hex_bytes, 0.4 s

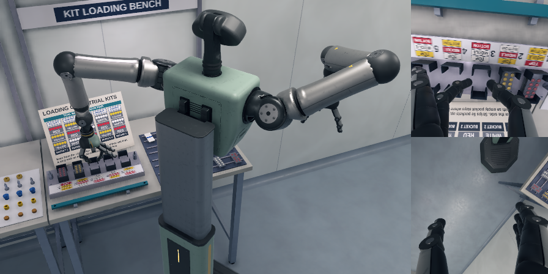R 489 913 1319, 0 100 0, -83 0 56, 126, tips 0 -75 145, 23 74 147, 0 74 147, -23 74 147. L -523 1208 1425, 2 100 0, -93 2 -38, 26, tips 0 23 145, 23 -98 133, 0 -21 146, -23 -100 132. Base. Camera 1312, 1 60 80, 100 -1 0

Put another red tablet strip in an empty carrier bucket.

7FC8018018008008000008008008008008008008008008008008008009E93947FA7E77F9800CA28008008008007E67E9800800800800808815800800800
